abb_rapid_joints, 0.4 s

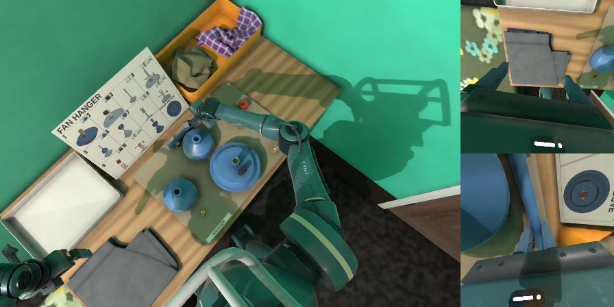R joints 65 37 -82 62 -111 50 108, 641 -281 30, 42 9 -90, 89 16 43, 18. L joints -35 125 35 113 114 -75 40, 406 304 274, 0 0 -100, 0 -100 0, 110. Torso joints 405. Base. Camera 187 -74 1059, 23 -19 -95, -64 -77 0
T_ROB_R: MoveAbsJ [65.2,37.5,-82.2,61.7,-111.1,49.8,108.0], vmax, fine, tool0;
T_ROB_R: g_MoveTo 18.3;
T_ROB_L: MoveAbsJ [-34.9,124.9,34.6,112.8,114.4,-74.7,39.9], vmax, fine, tool0;
T_ROB_L: g_MoveTo 110.0;
Set_torso [404.8];
Set_base [0.0,0.0,0.0];

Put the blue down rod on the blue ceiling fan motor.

T_ROB_R: MoveAbsJ [66.4,38.8,-81.9,64.2,-111.3,51.6,109.0], vmax, fine, tool0;
T_ROB_R: g_MoveTo 1.0;
T_ROB_L: MoveAbsJ [-34.8,124.9,34.6,112.9,114.3,-74.7,39.9], vmax, fine, tool0;
Set_base [-0.1,0.0,0.0];
